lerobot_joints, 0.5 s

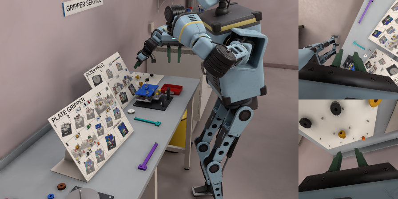R joints 91 74 -100 116 41 -69 -89, 467 -449 115, 47 -32 -82, 56 83 0, 40. L joints 111 56 -65 119 -69 115 -35, 350 270 392, 0 1 -100, 97 -24 -1, 32. Torso joints 495. Base. Camera 616 1539 828, -10 -89 -44, -99 12 -1
{"right_j1.pos": 91.0, "right_j2.pos": 73.9, "right_j3.pos": -100.3, "right_j4.pos": 115.6, "right_j5.pos": 40.6, "right_j6.pos": -68.7, "right_j7.pos": -89.0, "right_grip.pos": 36, "left_j1.pos": 111.2, "left_j2.pos": 56.4, "left_j3.pos": -64.8, "left_j4.pos": 119.3, "left_j5.pos": -68.6, "left_j6.pos": 115.4, "left_j7.pos": -35.3, "left_grip.pos": 29, "t1.pos": 495.4, "forward.pos": 0.0, "left.pos": 0.0, "turn_left.pos": 0.0}

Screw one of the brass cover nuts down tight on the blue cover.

{"right_j1.pos": 79.9, "right_j2.pos": 78.0, "right_j3.pos": -105.0, "right_j4.pos": 117.3, "right_j5.pos": 4.1, "right_j6.pos": -55.0, "right_j7.pos": -76.6, "right_grip.pos": 39, "left_j1.pos": 111.2, "left_j2.pos": 56.4, "left_j3.pos": -64.8, "left_j4.pos": 119.3, "left_j5.pos": -68.7, "left_j6.pos": 115.4, "left_j7.pos": -35.3, "left_grip.pos": 29, "t1.pos": 495.4, "forward.pos": -0.1, "left.pos": 0.1, "turn_left.pos": 0.0}
